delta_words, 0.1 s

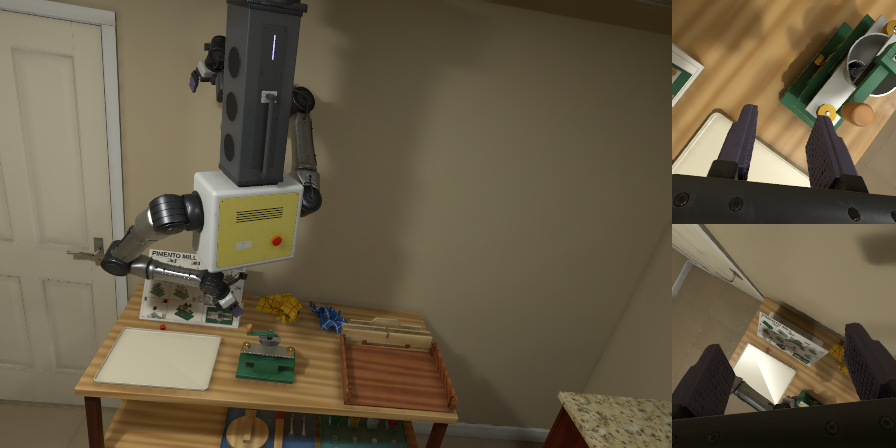R -432 318 1729, -36 81 46, 75 -4 66, 94. L -220 1078 1443, 48 83 29, 52 0 -86, 44. Base. Camera 1315, 7 42 91, 99 -16 0

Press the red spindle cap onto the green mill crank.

R right 0 tipaway 0 L left 50 down 24 away 18 tipaway 2 ccw 13 tipright 3 B500500500
